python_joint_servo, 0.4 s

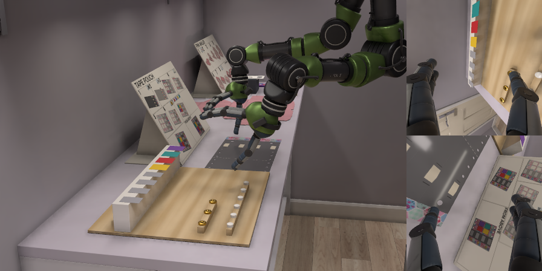R joints -10 18 65 9 -89 -49, 578 -31 85, 24 65 -72, 49 56 67, 126, tips 0 -75 145, 12 74 147, -12 74 147. L joints 57 -19 115 15 -83 -49, 380 461 177, 85 12 -50, -50 -7 -86, 126, tips 0 75 145, 12 -74 147, -12 -74 147. Torso joints 777. Base. Camera -81 1583 562, 40 -87 -29, -91 -41 -3
right.servo_j([-0.171, 0.307, 1.142, 0.163, -1.552, -0.857])
right.gripper.move(0.126)
right.move_thumb(0.000, -0.075, 0.145)
right.move_index(0.012, 0.074, 0.147)
right.move_middle(-0.012, 0.074, 0.147)
left.servo_j([0.989, -0.324, 2.005, 0.259, -1.452, -0.847])
left.gripper.move(0.126)
left.move_thumb(0.000, 0.075, 0.145)
left.move_index(0.012, -0.074, 0.147)
left.move_middle(-0.012, -0.074, 0.147)
torso.move(0.777)
base.move(0.000, 0.000, 0.000)

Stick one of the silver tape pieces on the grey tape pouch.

right.servo_j([-0.210, 0.315, 1.100, 0.166, -1.512, -0.824])
right.move_thumb(0.000, -0.076, 0.145)
left.servo_j([0.936, -0.259, 1.798, 0.310, -1.245, -0.836])
left.gripper.move(0.104)
left.move_thumb(0.000, 0.060, 0.146)
left.move_index(0.012, -0.059, 0.147)
left.move_middle(-0.012, -0.059, 0.147)
